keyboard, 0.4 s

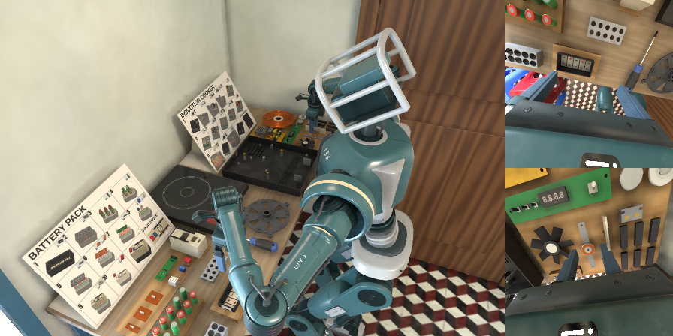R 242 1001 1493, 0 100 1, 41 -1 91, 41. L -96 884 698, 0 100 1, 40 -1 91, 110. Base. Camera 1856, -3 64 77, 100 4 0

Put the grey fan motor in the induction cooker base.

R> d2 s3 x7
